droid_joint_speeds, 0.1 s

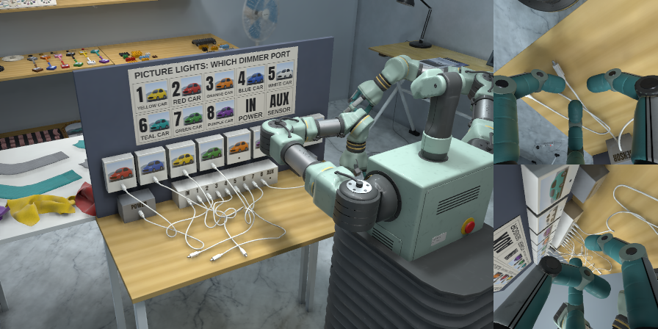R joints 117 57 -105 99 -80 62 22, 571 -218 261, 40 56 -73, -91 15 -38, 31, tips 0 29 103, 18 10 147, -18 10 147. L joints 93 1 -89 106 -122 110 153, 368 -83 91, 0 1 -100, 11 99 1, 28, tips 0 23 133, 19 -11 133, -18 -11 132. Torso joints 283. Base. Camera -650 927 924, 76 -46 -47, -51 -86 0

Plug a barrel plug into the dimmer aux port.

[0.00, 0.00, 0.00, 0.00, 0.00, 0.00, 0.00, 0.78, 0.000, 0.000, 0.000, 0.000, 0.000, 0.000, 0.000, 0.000, 0.000, -0.29, -0.42, -0.09, -0.43, -0.21, -0.02, 0.58, 0.80, 0.000, 0.000, 0.000, 0.000, 0.000, 0.000, 0.000, 0.000, 0.000, 0.000, 0.000, 0.000, 0.00]
